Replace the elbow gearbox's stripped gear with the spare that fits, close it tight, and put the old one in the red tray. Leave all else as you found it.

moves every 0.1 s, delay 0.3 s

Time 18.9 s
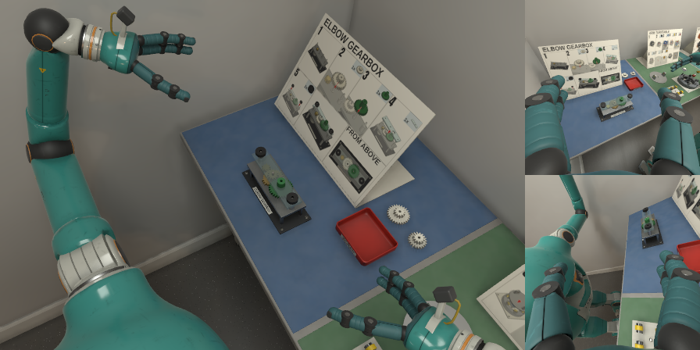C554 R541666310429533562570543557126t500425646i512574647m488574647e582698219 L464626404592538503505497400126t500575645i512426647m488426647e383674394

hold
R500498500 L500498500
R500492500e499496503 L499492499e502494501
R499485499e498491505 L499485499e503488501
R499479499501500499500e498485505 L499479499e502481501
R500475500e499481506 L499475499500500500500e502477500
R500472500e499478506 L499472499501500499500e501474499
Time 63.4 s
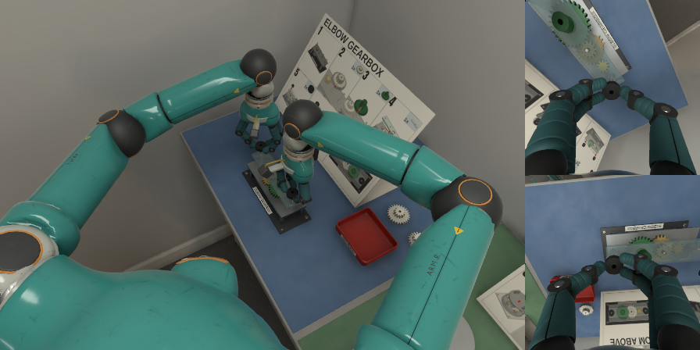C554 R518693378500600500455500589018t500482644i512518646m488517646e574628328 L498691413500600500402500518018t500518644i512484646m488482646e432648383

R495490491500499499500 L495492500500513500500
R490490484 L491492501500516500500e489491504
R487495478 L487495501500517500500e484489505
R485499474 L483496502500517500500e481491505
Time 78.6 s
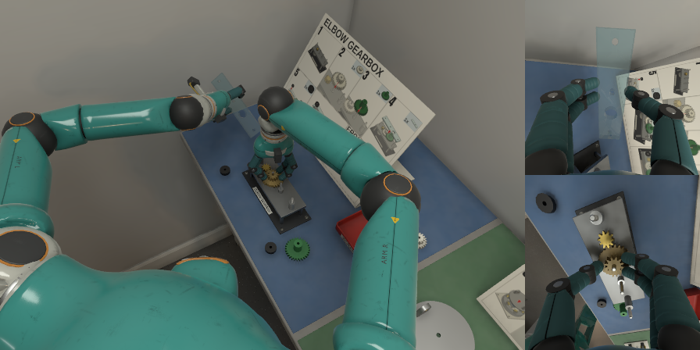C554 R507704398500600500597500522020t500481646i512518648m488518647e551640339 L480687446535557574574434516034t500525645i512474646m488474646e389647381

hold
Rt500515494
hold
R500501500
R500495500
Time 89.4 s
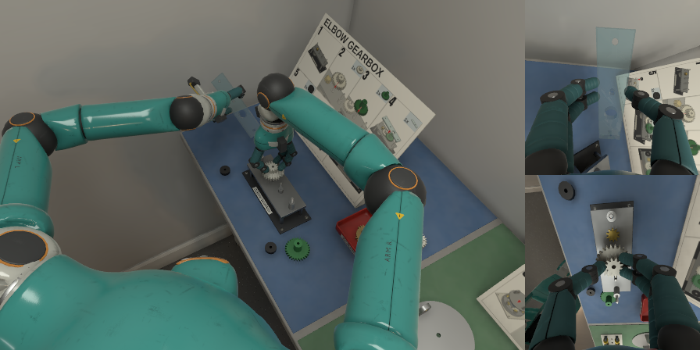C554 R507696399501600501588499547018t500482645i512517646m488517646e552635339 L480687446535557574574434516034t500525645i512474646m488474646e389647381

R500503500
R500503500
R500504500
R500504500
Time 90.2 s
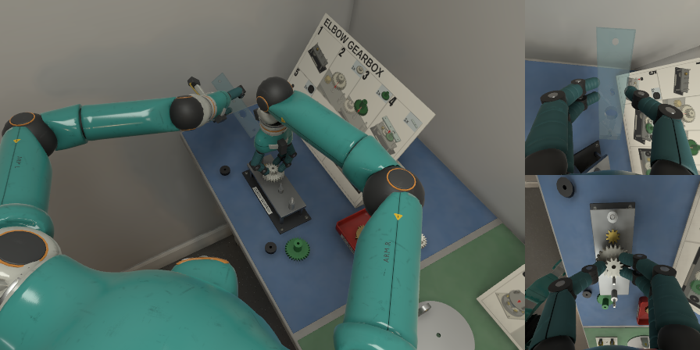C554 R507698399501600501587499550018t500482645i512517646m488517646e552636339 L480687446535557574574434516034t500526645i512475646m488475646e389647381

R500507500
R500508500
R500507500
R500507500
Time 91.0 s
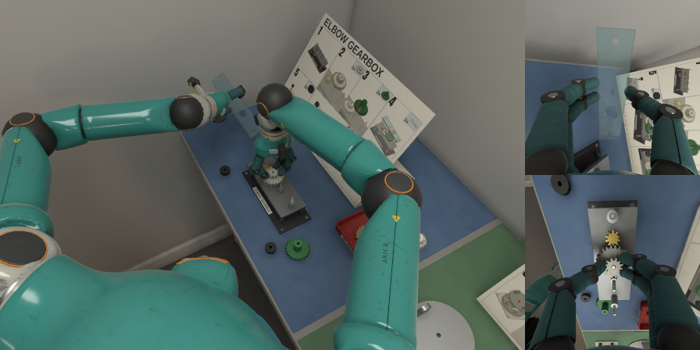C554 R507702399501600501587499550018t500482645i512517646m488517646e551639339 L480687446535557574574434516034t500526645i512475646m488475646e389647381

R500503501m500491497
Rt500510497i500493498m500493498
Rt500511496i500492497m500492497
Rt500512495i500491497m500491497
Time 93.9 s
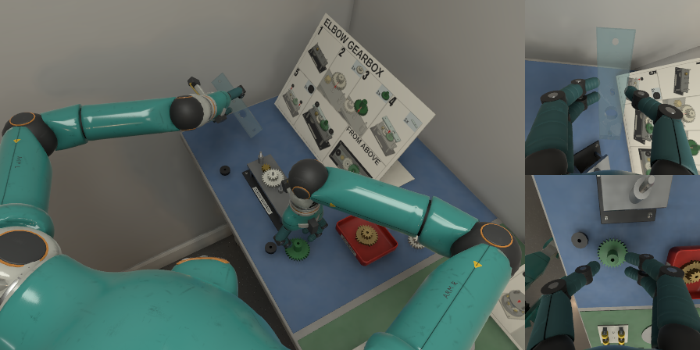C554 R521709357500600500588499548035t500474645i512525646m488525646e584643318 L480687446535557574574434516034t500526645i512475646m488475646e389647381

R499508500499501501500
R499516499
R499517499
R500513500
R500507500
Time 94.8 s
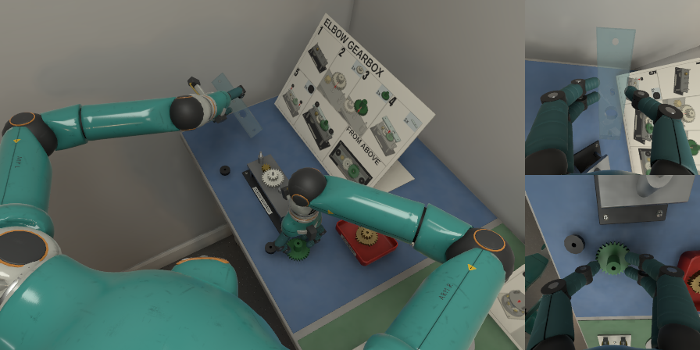C554 R520716356500600500588501547035t500474645i512525646m488525646e583647317 L480687446535557574574434516034t500526645i512475646m488475646e389647381

R499501501501499500500
Rt500504500
Rt500504500i500496500m500497500
Rt500504501i500496501m500497501
Rt500504501m500497501
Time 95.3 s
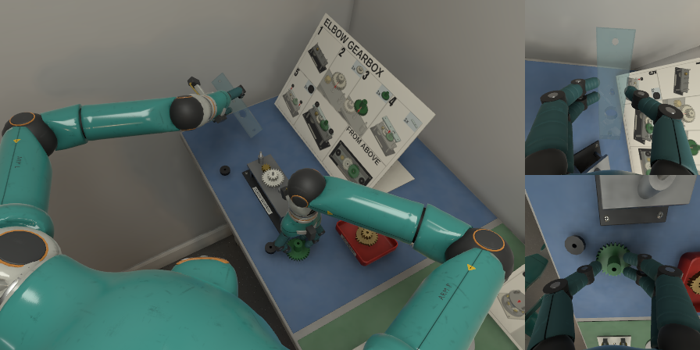C554 R520716357500600500588500548028t500477645i512522646m488522646e583647317 L480687446535557574574434516034t500526645i512474646m488475646e389647381

Rt500504500i500496500m500496500
Rt500506500i500494500m500495500
Rt500506500i500494500m500495500
Rt500505500i500495500m500495500
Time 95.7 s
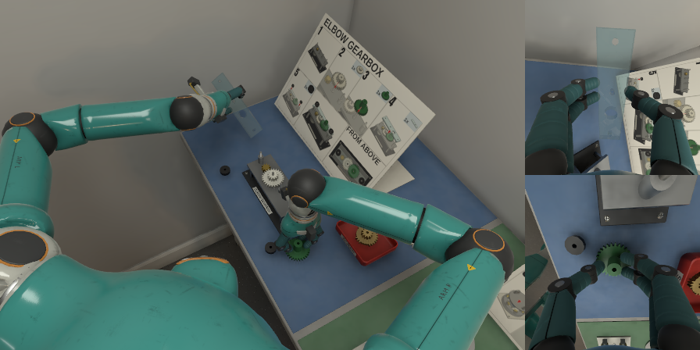C554 R520716357500600500588500548020t500482646i512518647m488519647e583647317 L480687446535557574574434516034t500526645i512474646m488475646e389647381

Rt500501500i500494500m500498500
R500499500t500503499i500498499
R500491500t500509497i500494498m500494498
R500481500t500515494i500491496m500490496
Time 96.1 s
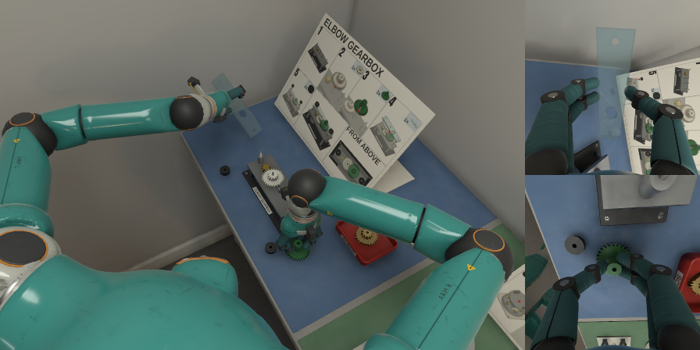C554 R520716357500600500588500548012t500485646i512513647m488515647e583647317 L480687446535557574574434516034t500526645i512474646m488475646e389647381

R499469501t500513494
R499460503499501500500t500512495i500490496m500489496
R498455509
R496456515500502500500
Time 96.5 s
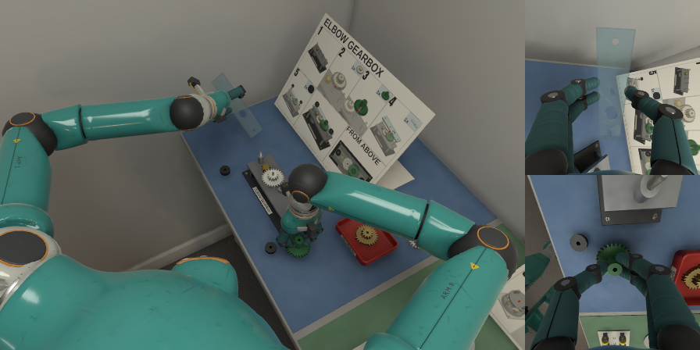C554 R520709357500600501588500548009t500488646i512512647m488515647e584643318 L480687446535557574574434516034t500526645i512474646m488475646e389647381

R493462524500502500500
R491470534499502500500
R489483542499503500500
R488494545500503500500
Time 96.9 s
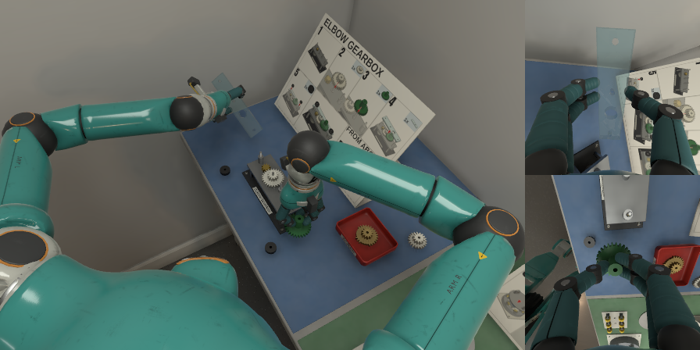C554 R518690364499600500589500545008t500488645i512512647m488515647e581633322 L480687446535557574574434516034t500526645i512474646m488475646e389647381

R488503543500503500500t500512495m500488496
R490507539501503500500t500514494i500490496m500487495
R493511527501502500500t500515493i500488495m500486494
R497513514501502500500t500516493m500485494
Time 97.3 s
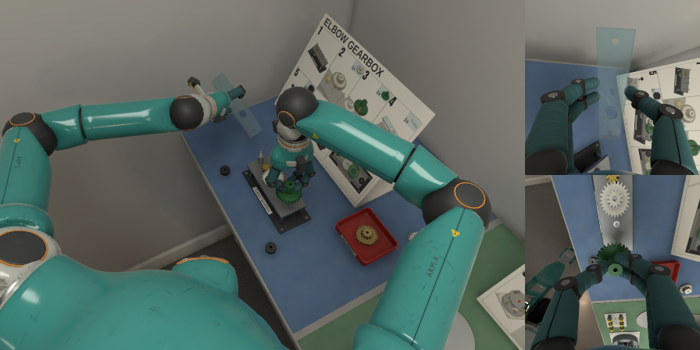C554 R513686382499600499591501541008t500488645i512512647m488515647e568631331 L480687446534557574574434516034t500526645i512474646m488475646e389647381

R499510505
hold
hold
hold
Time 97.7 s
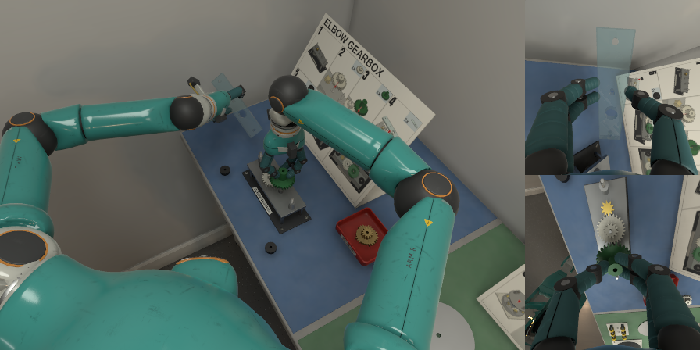C554 R512691390499600499592501539008t500488645i512511646m488515647e562633335 L480687446535557574574434516034t500526645i512474646m488475646e389647381

R499504501500498497500
R497507501500497495500
R497507500500498496500
R499506500
R500505500
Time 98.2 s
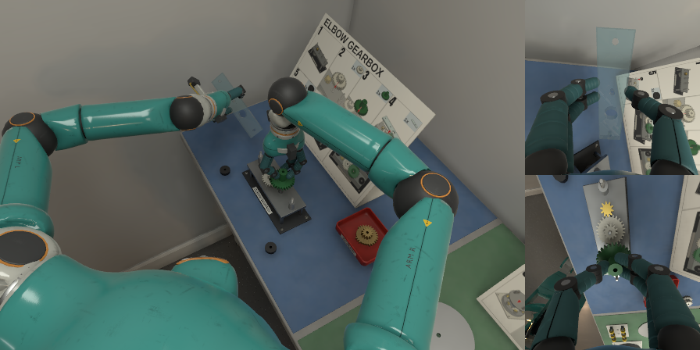C554 R511692390502600500591498540008t500488645i512511646m488515647e560633336 L480687446535557574574434516034t500526645i512474646m488475646e389647381

R500504500
R500504500
R500504500
hold
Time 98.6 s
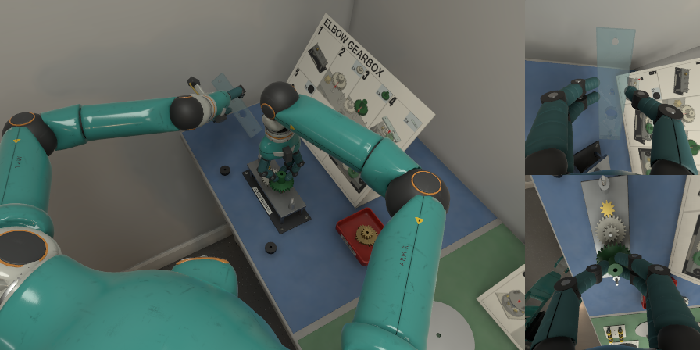C554 R511694390505600500591496541008t500488645i512511646m488515647e560634336 L480687446535557574574434516034t500526645i512474646m488475646e389647381

hold
hold
R500503500
R500507500
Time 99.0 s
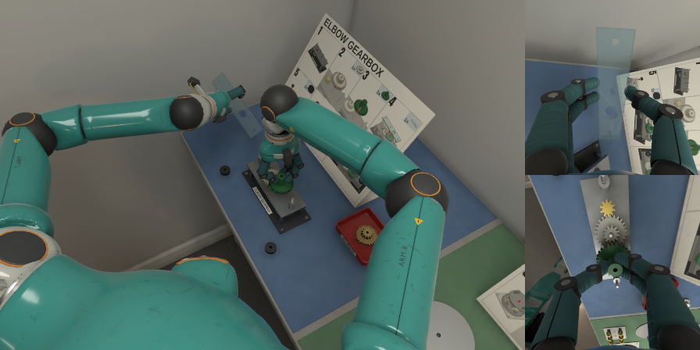C554 R511695390505600500591496541008t500488645i512511646m488515647e560635336 L480687446535557574574434516034t500526645i512474646m488475646e389647381

R500508500
R500507500
R500507500
R500506500
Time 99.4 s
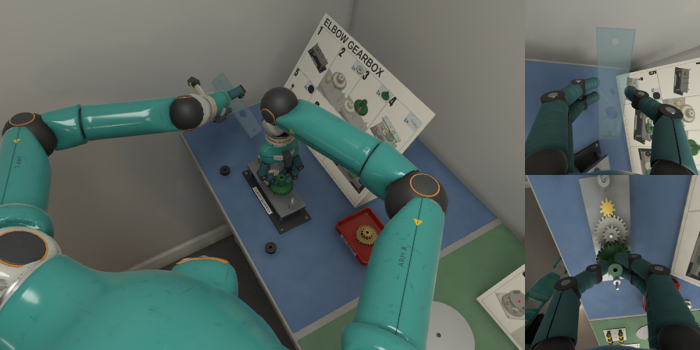C554 R511698390505600500591496541008t500488645i512511646m488515647e560636336 L480687446535557574574434516034t500526645i512474646m488475646e389647381

R500505500
hold
hold
hold
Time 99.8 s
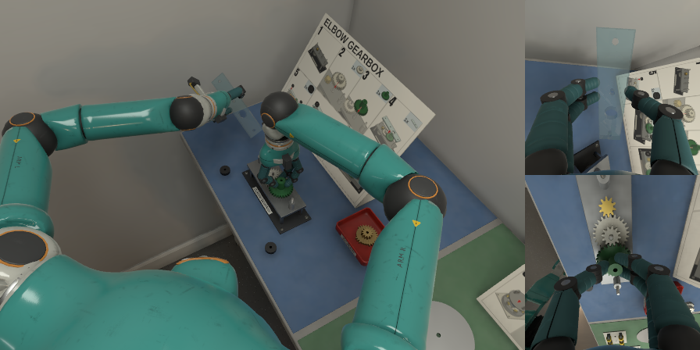C554 R511700390505600500591496541008t500488645i512511646m488515647e560637336 L480687446535557574574434516034t500526645i512474646m488475646e389647381

Rt500512495i500492497m500488496
R500501500500499500500t500504499i500497499m500496499 L501499499499500501500
Rt500499500i500501500m500501500 L503493496493500503500
R500499500500500500500t500498500i500502500m500502500 L506488491487500506500
R500490500t500497500i500503500m500503500 L510487483484500507500
R501480500501500500500t500496500i500504500m500504500 L515490475484500508500
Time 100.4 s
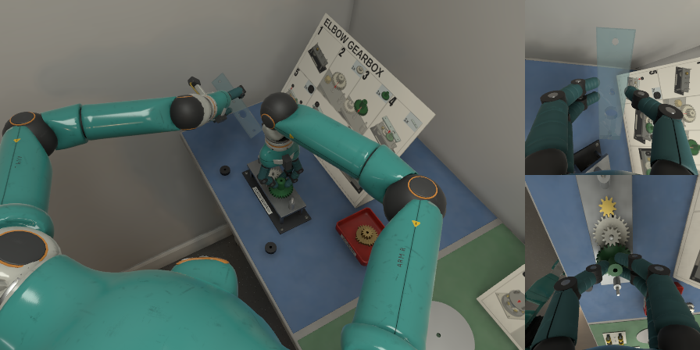C554 R511700390505600500591496542010t500487646i512512647m488516647e560637336 L481686445533561572575436519034t500526645i512474646m488474646e390645381

R507473496506500499500t500487499i500514499m500512499 L518492469484500508500
R515474492512499498500t500485500i500516500m500514500 L521495464484500508500
R525479488515498497500t500488500i500512500m500509500 L523497460484500507500
R534486483516498496500 L524498458484500507500
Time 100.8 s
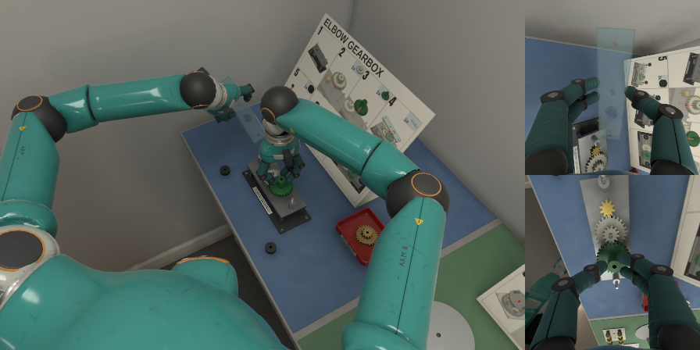C554 R512693390505600504591494542020t500482646i512517647m488520647e562633335 L486682435526579555581451532034t500526645i512474646m488474646e399638385

R540493480515499497500 L524500458484500508500
R543497480514499497500 L524502460484499508500
R540499482515499497500 L521506464484499507500
R534500484516498496500 L518510468484500507500
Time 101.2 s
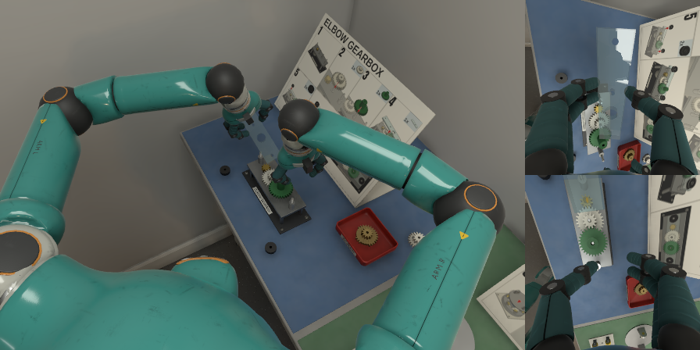C554 R525686383509596527589480541042t500470646i512528646m488529647e580629323 L496682417516592535586469542034t500526645i512474646m488475646e413636387

R532501484516498496500 L514514475484500507500
R533501484516499496500 L511518481485500507500
R534501484514499496500 L507519489488500506500
R531501485512499497500 L504517495492500504500
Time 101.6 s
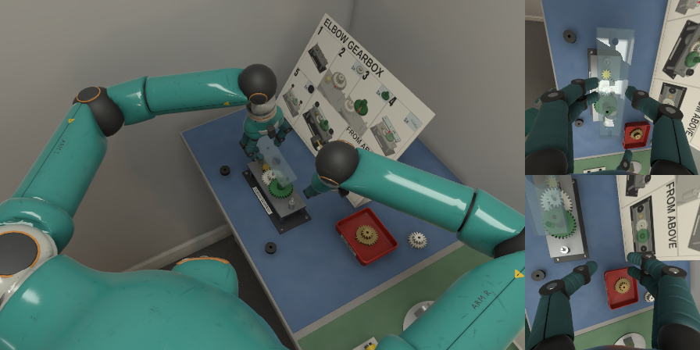C554 R541686376513587548587467537042t500470646i512528646m488529647e595629305 L504686403506599512587489547034t500526645i512474646m488475646e427637386

R519500491507499498500 L501510499
hold
hold
hold
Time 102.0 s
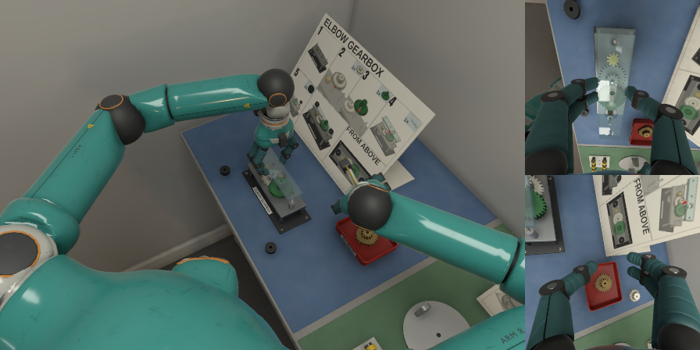C554 R553686371515577562584457532042t500470646i512528646m488529647e603630289 L506693399499600499588501548034t500526645i512474646m488475646e434640384

L499502501499500500500
L499504501
L499504500
R500500500 L500503500
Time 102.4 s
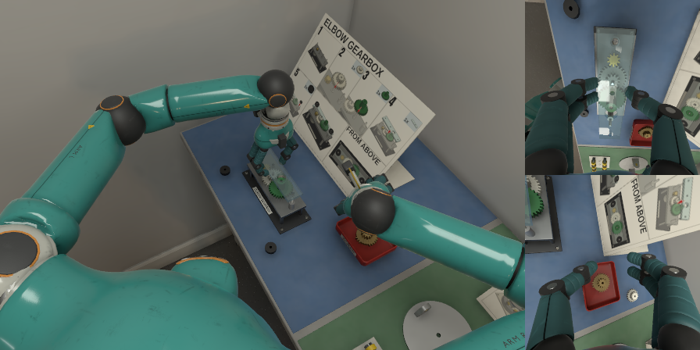C554 R553686371515577562584457532042t500470646i512528646m488529647e603630289 L506693399500600499588501548034t500526645i512474646m488475646e434640384

L500502500
L500503500
L500503500
L500503500
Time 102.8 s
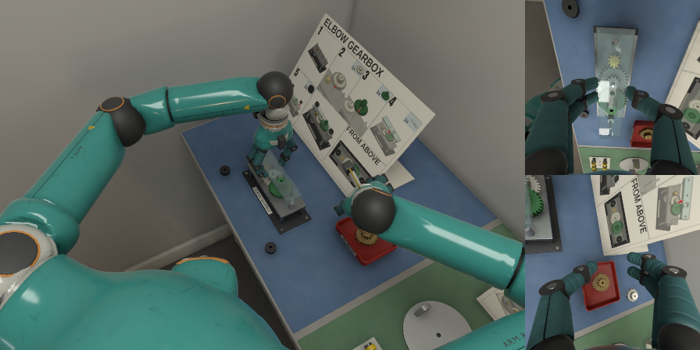C554 R553686371515577562584457532042t500470646i512528646m488529647e603630289 L506695400500600498588501548034t500526645i512474646m488475646e433641384

L500502500
hold
hold
hold
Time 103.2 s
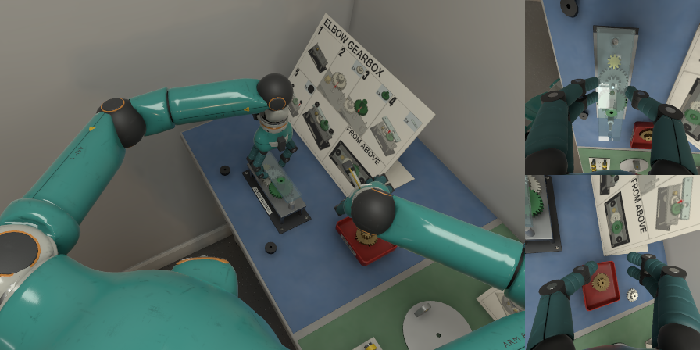C554 R553686371515577562584457532042t500470646i512528646m488529647e603630289 L506696399500600498588501548034t500526645i512474646m488475646e433642384

L501500500
hold
hold
hold
L500501500500500502500
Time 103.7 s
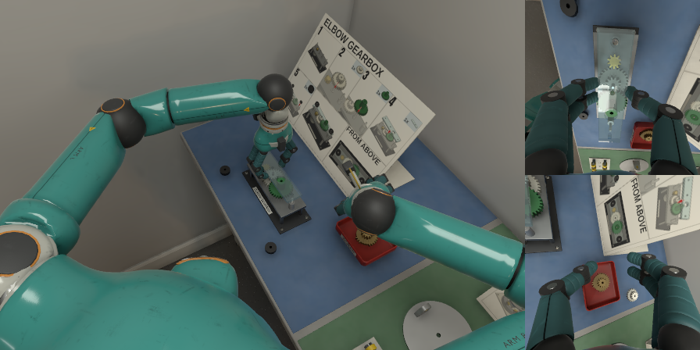C554 R553686371515577562584457532042t500470646i512528646m488529647e603630289 L506696399500600498588501548034t500526645i512474646m488475646e434642384

L500502500500501503500
L500503500
L500504500m500516496
L499506500
L499507500
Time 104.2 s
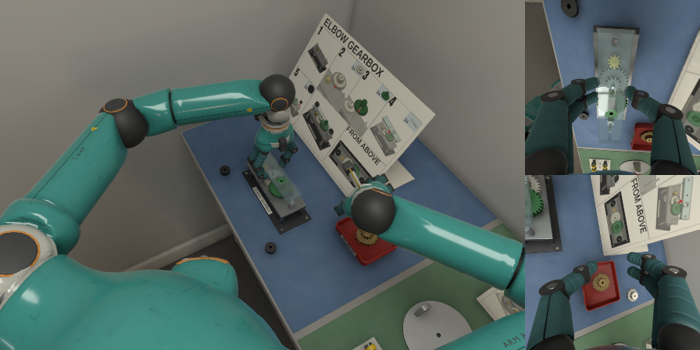C554 R553686371515577562584457532042t500470646i512528646m488529647e603630289 L506696399497600498588503547034t500526645i512474646m488475646e435642384

L500508500
L500509500
L500510500
L499511500
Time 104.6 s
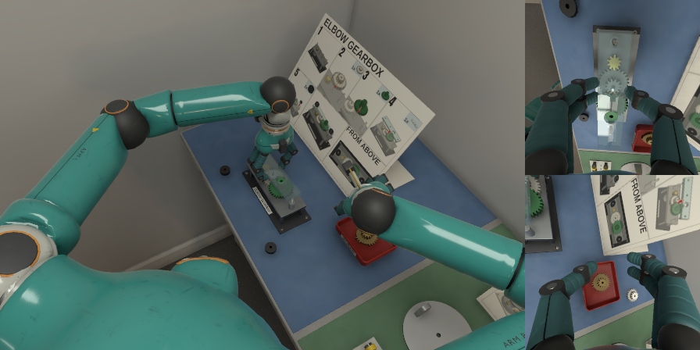C554 R553686371515577562584457532042t500470646i512528646m488529647e603630289 L506698400498600498588503547034t500525645i512474646m488474646e435642384

L499511500
hold
Lt500486495i500518494m500512497
Lt500489497i500518494
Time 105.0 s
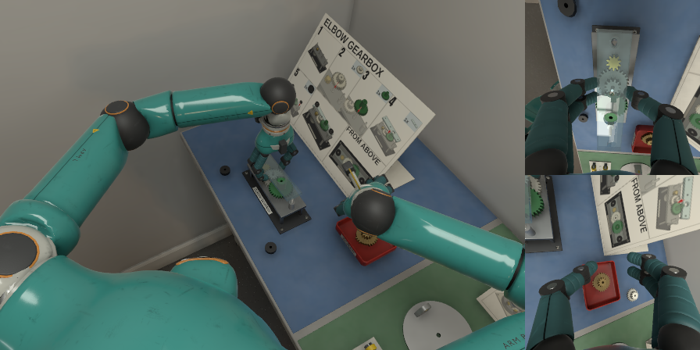C554 R553686371515577562584457532042t500470646i512528646m488529647e603630289 L506699399497600498588503547030t500523644i512475646m488476646e435644383

R498500499499499499500 Lt500492498i500514496m500507498
R488500497495494496500e496494510 Lt500497499i500504499m500502499
R477500494491487492500e492491520 Lt500500499i500498500m500498500
R469500493486480489500 Lt500501499i500497500m500497500
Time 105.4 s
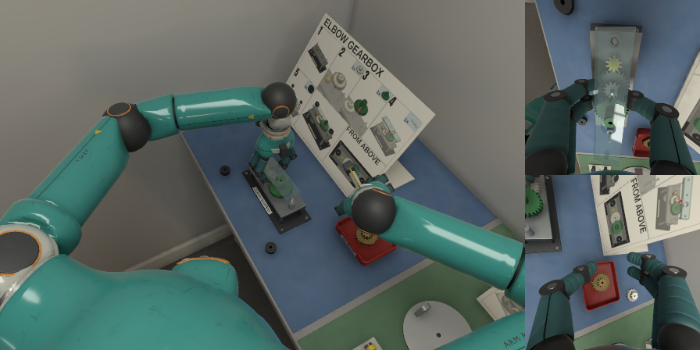C554 R553686371515577562584457532042t500470646i512528646m488529647e603630289 L506701399497600498588503547016t500516642i512480645m488484644e435644383

R466501491483475487500 L500497501t500502500i500497500m500497500
R467499492482472487500 L500487501t500504500i500496500m500496500
R469499492482471489500 L499477501500498500500t500514502i500488500m500487501
R468500491484472491500 L496471502501486500500t500517503i500488500m500486501
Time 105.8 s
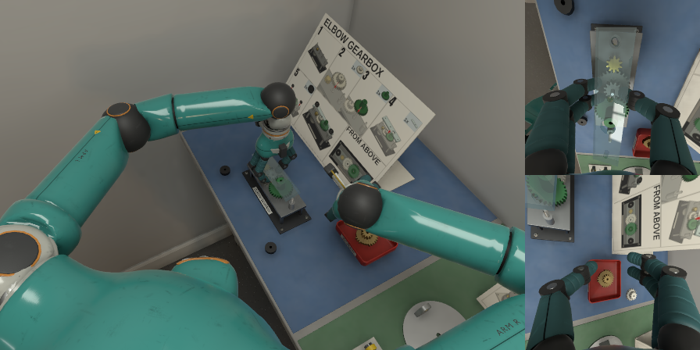C554 R543686368513584553568454557042t500470646i512528646m488529647e598625300 L506701399497600498588503547021t500517642i512477646m488481645e435644383

R467501490485473492500 L491470505502472500500t500516502i500490500m500489499
R465505490486474494500 L479485509501463500500t500508501i500498500m500495500
R464508491487475496500 L469493515501458500500t500501500m500499500
R465514492487475497500 L460498519501457500500t500497500i500503500m500503500
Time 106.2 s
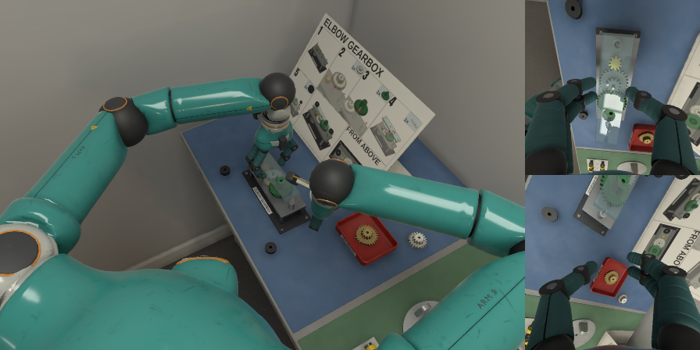C554 R529686364508593535530464588042t500470646i512528646m488529647e590621312 L504691400497600499581503559049t500532645i512466646m488467646e433639385

R467520492487474498500 L456502520501457500500
R473527493488474499500 L457511520501456499500
R480533495490476500500 L461522518501457499500
R487537497491480501500 L470535513500461500500
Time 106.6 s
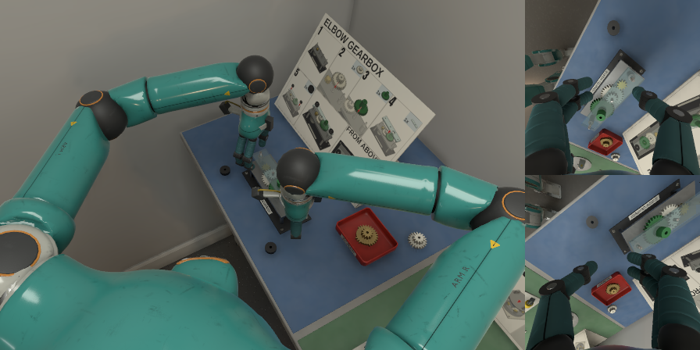C554 R514691360504598518492483598042t500470646i512528646m488529647e579624323 L490689407498600499532501595054t500536645i512465646m488465646e418639386

R492536499493484501500 L480542508500466500500
R496532500496489501500e493516504 L489542505501475500500
R499525500498494501500 L496535502501485500500
R500514500 L499521500500493500500
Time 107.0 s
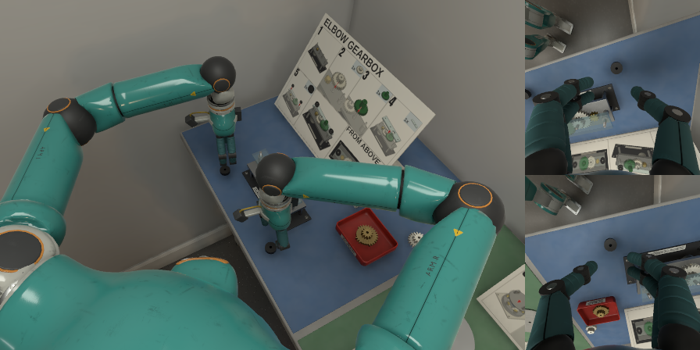C554 R506705357501600503460498592042t500470646i512528646m488529647e573633328 L475700414500600499472501596052t500535645i512466646m488466646e406646385

hold
R500500500500500500500
hold
R500501500t500502500m500499500 L501501500t500496500i500504500m500504500
